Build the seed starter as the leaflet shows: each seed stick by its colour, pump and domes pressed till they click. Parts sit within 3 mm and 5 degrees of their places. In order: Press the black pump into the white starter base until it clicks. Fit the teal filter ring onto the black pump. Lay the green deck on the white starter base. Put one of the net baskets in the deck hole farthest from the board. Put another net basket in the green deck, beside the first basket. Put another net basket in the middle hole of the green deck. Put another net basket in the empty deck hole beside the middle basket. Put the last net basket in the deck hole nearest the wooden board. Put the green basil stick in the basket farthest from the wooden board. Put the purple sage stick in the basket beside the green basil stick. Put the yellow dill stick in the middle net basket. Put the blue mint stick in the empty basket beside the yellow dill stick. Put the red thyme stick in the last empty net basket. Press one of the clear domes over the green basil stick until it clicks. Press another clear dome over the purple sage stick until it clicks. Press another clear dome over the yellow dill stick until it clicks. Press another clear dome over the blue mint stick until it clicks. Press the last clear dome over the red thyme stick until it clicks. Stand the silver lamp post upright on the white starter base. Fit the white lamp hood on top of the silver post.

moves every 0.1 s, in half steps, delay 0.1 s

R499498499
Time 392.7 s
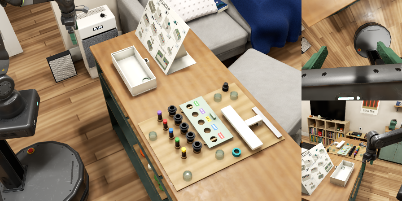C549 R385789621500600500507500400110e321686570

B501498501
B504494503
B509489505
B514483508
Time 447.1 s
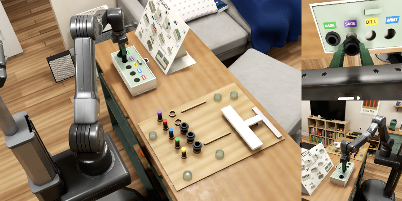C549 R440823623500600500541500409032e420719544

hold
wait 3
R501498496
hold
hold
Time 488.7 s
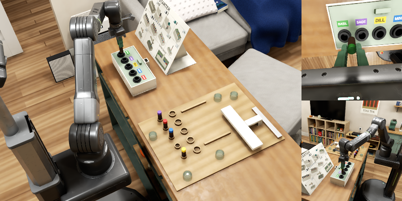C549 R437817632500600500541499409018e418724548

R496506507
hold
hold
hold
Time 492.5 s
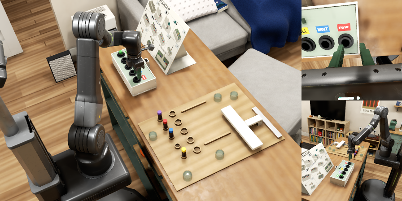C549 R462826578500600501541501409034e430701523

R544506403
R545506404
R545506404
R544504403
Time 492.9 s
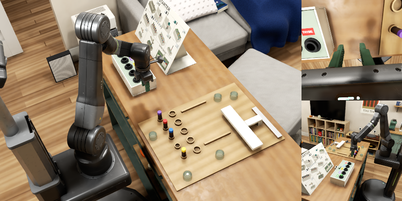C549 R472828557500600501541501409034e436696513

R544506403
R544508403
R540512410
R530518436
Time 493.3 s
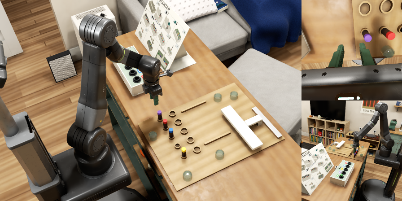C549 R482830536500600501541501409034e441694505

R518522462
R506514484
hold
R499500499
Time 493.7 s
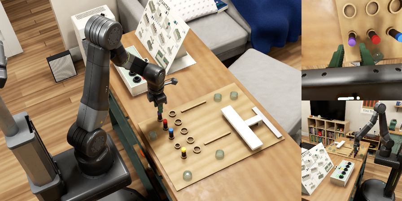C549 R485833529500600500541500409034e446694503

hold
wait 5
R500524500
R503546500
R504540501
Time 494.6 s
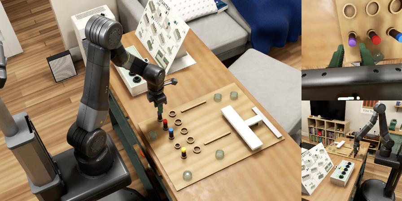C549 R485835529500600500541500409034e447696505

R501520499
hold
R500500497
R500500500500498500466
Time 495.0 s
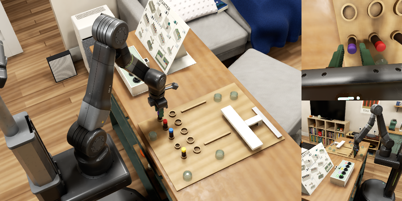C549 R486841529500600500541500409034e451699510

hold
R499498499500500500500
hold
hold
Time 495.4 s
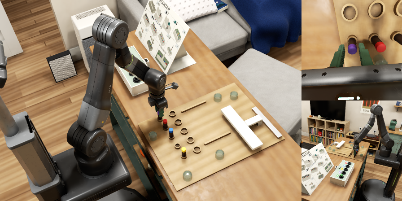C549 R486841529500600500542500409020e451699510

hold
R500494497
R500472497
R497448503
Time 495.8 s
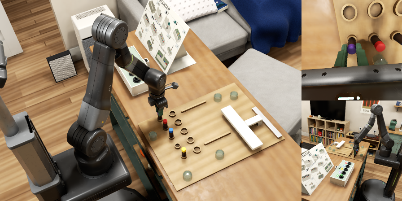C549 R486840529500600500542500409018e451699509

R483436528
R469440556
R459454579
R456470592
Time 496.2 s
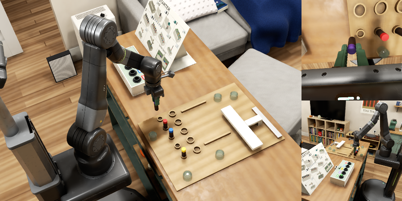C549 R481827538500600500541500409018e442693503

R455478596
R453480595
R453482595
R454482593
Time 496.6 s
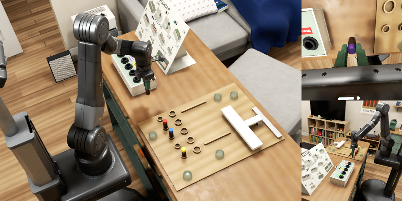C549 R471822559500600500541499409018e435694509

R454482593
R453480595
R453480595
R454480593
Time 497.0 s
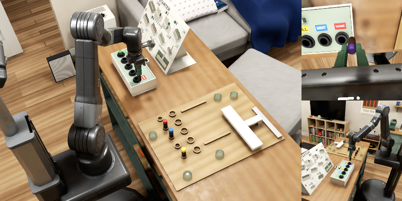C549 R461819581500600499542499409018e430698518

R454480593
R453480595
R452482593
R453484592
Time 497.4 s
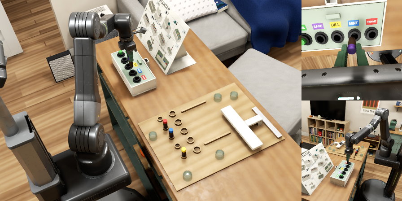C549 R452815600500600499542499409018e425704528

R454494591
R460508585
R473526554
R490534520
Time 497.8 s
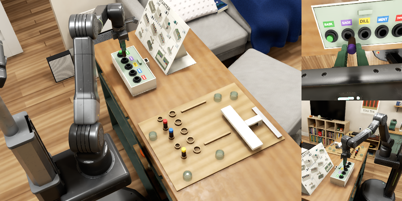C549 R441815622500600499542499409018e421715540

R499522501
R500506497
hold
hold
hold
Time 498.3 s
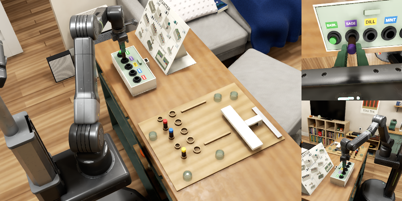C549 R441819623500600500542500409018e420718543

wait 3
R500504497
R500514497
R500528497
R500540497
R500546497
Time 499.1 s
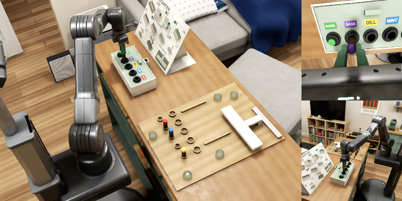C549 R441823623500600500542500409018e420719544

R500546497
R500536497
R500526497
hold
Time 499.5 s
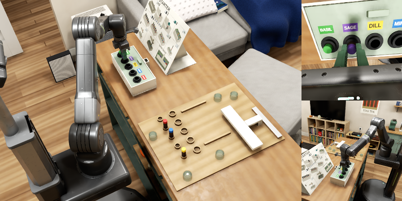C549 R441832623500600500542500409018e420723547

hold
R499498499
hold
hold
hold
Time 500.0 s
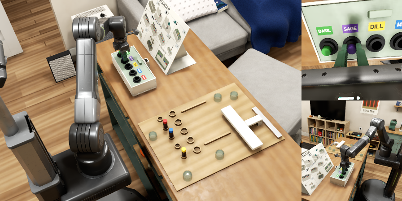C549 R441834623500600500542500409018e420724548

R500498497500500500515
R500498497500500500512
hold
hold
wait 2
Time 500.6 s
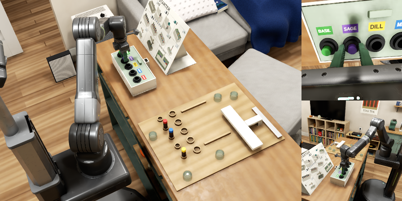C549 R441834623500600500542500409030e420724548

R500484497
R500460497
R509446481
R523448451
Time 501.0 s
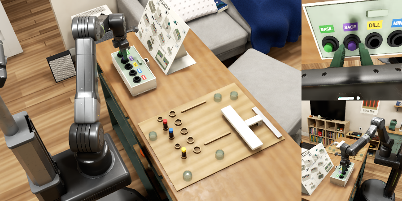C549 R441829623500600500542500409030e420722547

R534462426500500500504
R540482410
R544496403
R544502403
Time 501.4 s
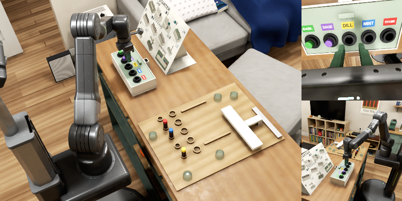C549 R449823606500600500542500409030e424711536

R544504403
R544504403
R544502403
R544502403
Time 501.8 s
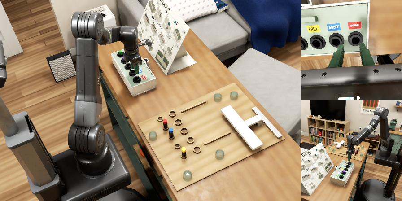C549 R459824585500600500542500409034e428703525

R545504401
R545504401
R544504403
R544504403
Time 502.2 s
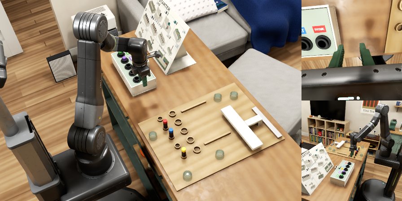C549 R469825563500600500542500409034e433697515

R544504403
R544502403
R544504403
R545504404
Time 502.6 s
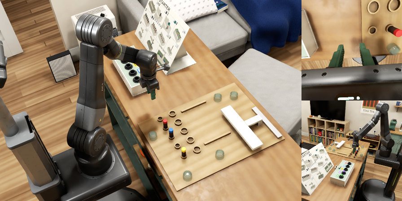C549 R479826542500600500542501409034e438693505

R544504403
R544504403
R545504404
R545504404
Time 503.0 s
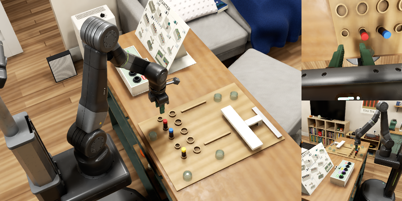C549 R488827521499600500542501409034e444691496

R544504403
R545504401
R547504402
R545504404
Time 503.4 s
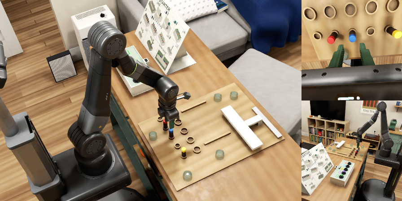C549 R498828499499600501542501409034e451691488

R546504407
R546508407
R537514423
R524520449
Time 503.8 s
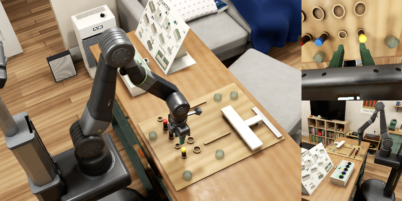C549 R508830479499600501541501409034e459692479

R513518474
hold
hold
hold
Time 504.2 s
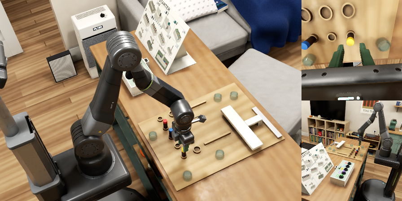C549 R511833474500600500542500409034e464694477

hold
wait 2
R497500503
hold
hold
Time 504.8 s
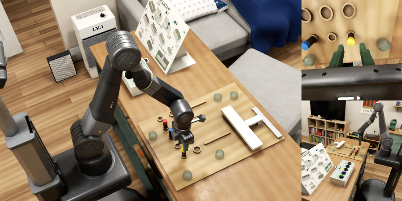C549 R510833474500600500541500409034e464694477

hold
R500510503
R502520504
R502528504
R501530501
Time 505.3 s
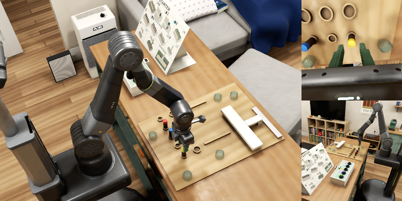C549 R511835475500600500541500409034e467695478

R499524499
R499516499
R497508500
hold
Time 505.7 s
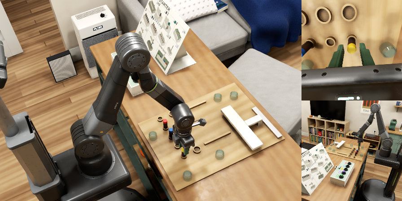C549 R511841475500600500542500409034e472699479

hold
R499498499500500500466
hold
hold
hold
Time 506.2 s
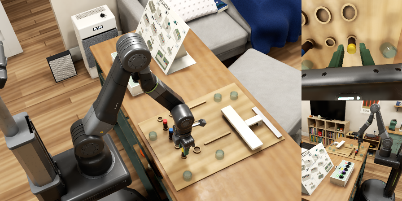C549 R511841475500600500541500409033e472699480

hold
hold
R497494500
R497472500
R497446503
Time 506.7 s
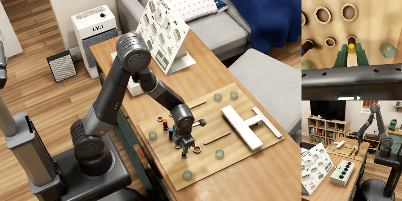C549 R511841475500600500541500409018e472699479

R488428519
R477424541
R466442566
R458466583
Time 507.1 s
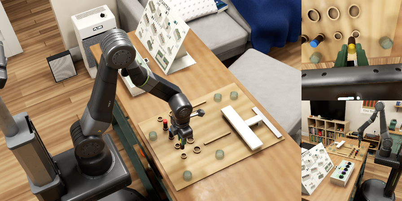C549 R510829478500600500541500409018e457691478

R454484593
R453492598
R452496596
R453496595
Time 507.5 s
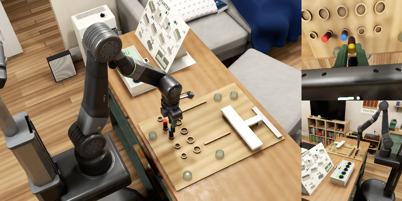C549 R499822499500600499541499409018e447688484

R453494595
R452494596
R453494598
R455496596
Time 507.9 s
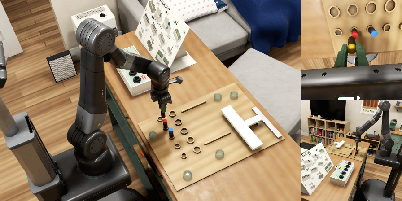C549 R489820520500600499541499409018e441688491

R455496596
R453496595
R453494595
R455496596
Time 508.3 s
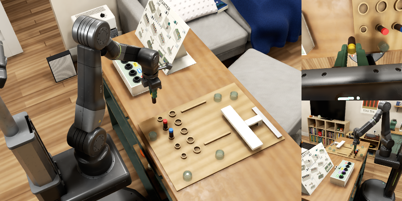C549 R479819542500600499541499409018e436690499

R455496596
R453494595
R453494595
R453494595
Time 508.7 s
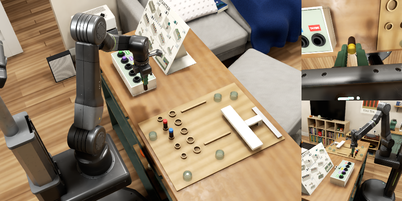C549 R469818563500600499541499409018e432694509

R453494595
R454494593
R454494593
R454494593
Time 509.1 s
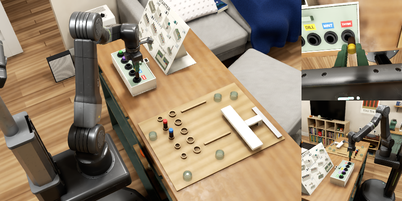C549 R459817585500600499541499409018e428699520

R456496592
R458500586
R470510561
R481516534
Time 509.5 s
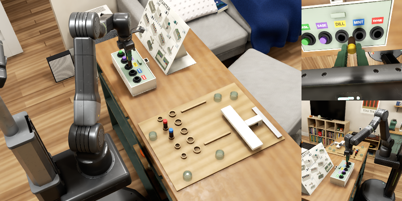C549 R449817605500600499541499409018e424707532

R492510515
hold
hold
hold
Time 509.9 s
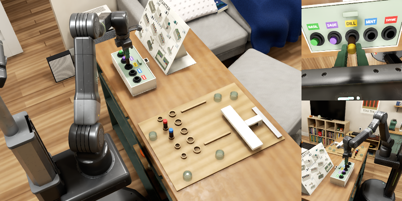C549 R446819611500600500541500409018e423711536

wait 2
R500498494
hold
R501498496
hold
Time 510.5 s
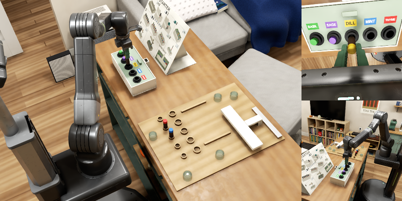C549 R447819610500600500541500409018e423710535

hold
R497506497
R497516497
R500528497
R501538499
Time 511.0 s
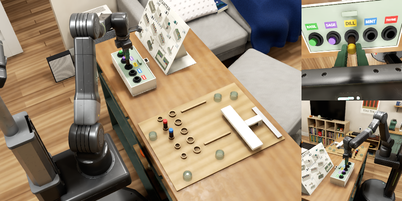C549 R446820610500600500541500409018e423711536

R501546499
R500548497
R500536497
R500524497
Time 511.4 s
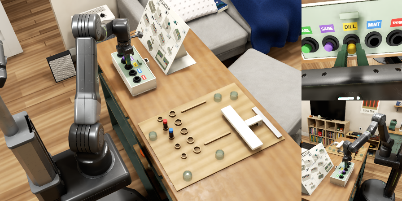C549 R447831610500600500541500409018e423715540

R500510497
hold
R499498499
hold
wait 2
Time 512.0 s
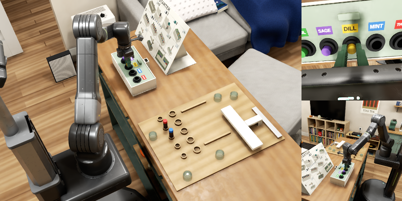C549 R447834610500600500541500409018e423717542

R500498497500500500515
R500498497500500500512
hold
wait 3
R500486497
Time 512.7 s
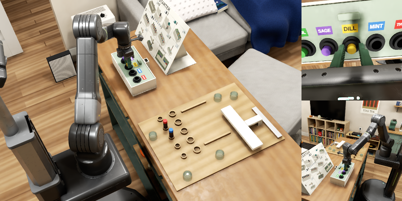C549 R447834610500600500541500409030e424717542

R500462497
R507446480
R521446449
R537462423500500500504
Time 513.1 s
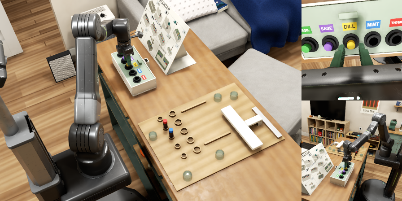C549 R447828609500600500542500409030e424713538

R544484408
R544500403
R545506401
R547506400
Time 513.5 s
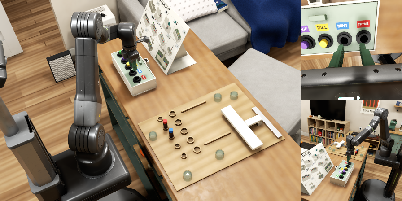C549 R456823590500600500542500409034e428703526

R547506400
R545504401
R545504401
R545506401
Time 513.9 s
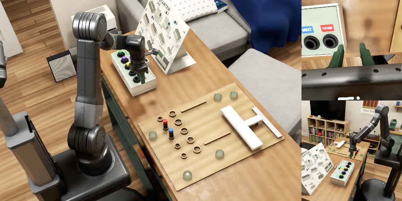C549 R466825568499600500542500409034e433697516

R545506401
R545506401
R545506401
R545506401
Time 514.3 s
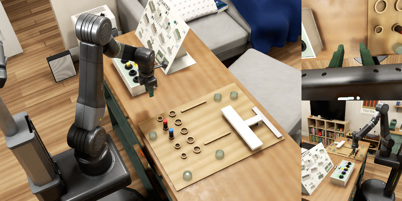C549 R476826546499600500542500409034e438694506

R547506400
R547506400
R547506402
R545508404
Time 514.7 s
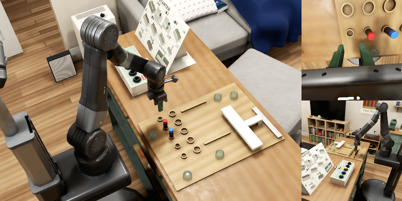C549 R485828527499600500542500409034e444692498

R545510404
R536514420
R524522446
R513520474
